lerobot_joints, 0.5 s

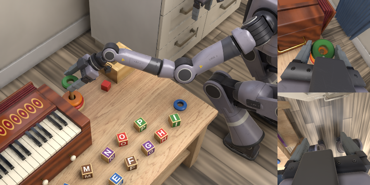R joints 88 4 -94 87 -92 86 -97, 402 30 147, 0 0 -100, 0 -100 0, 94. L joints 38 43 11 54 2 -55 30, 530 749 152, 45 65 -61, 83 -56 2, 69. Torso joints 40. Camera -296 1362 1334, 39 -50 -78, -75 -66 5
{"right_j1.pos": 88.0, "right_j2.pos": 4.1, "right_j3.pos": -94.2, "right_j4.pos": 87.2, "right_j5.pos": -91.9, "right_j6.pos": 85.6, "right_j7.pos": -96.7, "right_grip.pos": 100, "left_j1.pos": 38.0, "left_j2.pos": 42.8, "left_j3.pos": 10.9, "left_j4.pos": 53.7, "left_j5.pos": 2.4, "left_j6.pos": -55.1, "left_j7.pos": 29.6, "left_grip.pos": 73, "t1.pos": 39.9}

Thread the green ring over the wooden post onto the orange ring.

{"right_j1.pos": 88.0, "right_j2.pos": 4.1, "right_j3.pos": -94.2, "right_j4.pos": 87.2, "right_j5.pos": -91.9, "right_j6.pos": 85.6, "right_j7.pos": -96.7, "right_grip.pos": 100, "left_j1.pos": 37.3, "left_j2.pos": 40.7, "left_j3.pos": 10.3, "left_j4.pos": 44.9, "left_j5.pos": -0.2, "left_j6.pos": -45.3, "left_j7.pos": 32.1, "left_grip.pos": 63, "t1.pos": 39.9}
